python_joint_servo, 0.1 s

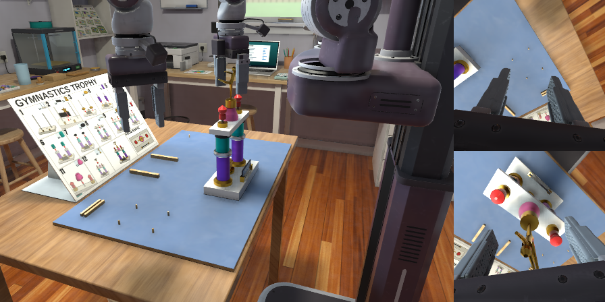R joints -36 14 22 119 0 26 -13, 310 -8 288, 0 0 -100, -76 65 0, 94. L joints 18 17 25 110 0 28 -63, 381 293 275, 0 0 -100, 71 70 0, 53. Torso joints 802. Base. Camera 41 790 471, 30 -86 -40, -94 -33 0
right.servo_j([-0.629, 0.237, 0.380, 2.071, -0.005, 0.455, -0.234])
right.gripper.move(0.094)
left.servo_j([0.311, 0.293, 0.444, 1.914, -0.002, 0.489, -1.099])
left.gripper.move(0.053)
torso.move(0.802)
base.move(0.000, 0.000, 0.000)

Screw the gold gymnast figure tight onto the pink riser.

right.servo_j([-0.629, 0.238, 0.381, 2.072, -0.005, 0.453, -0.235])
right.gripper.move(0.054)
